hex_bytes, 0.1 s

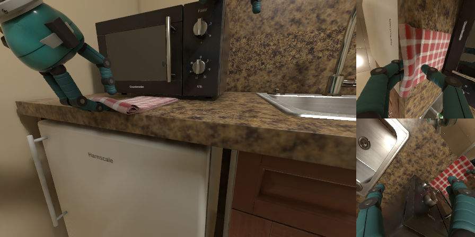R 127 -179 376, 0 100 0, -92 0 -39, 126, tips 0 -75 146, 12 74 147, -12 74 147. L -148 29 282, 24 74 63, 25 -67 70, 22, tips 0 20 146, 12 -19 147, -12 -19 147. Camera 969, 0 26 97, 100 0 0

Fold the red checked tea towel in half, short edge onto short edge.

800800800800800800000800800800800800800800800800800800800800800800E3F8007EC800800811800800811800
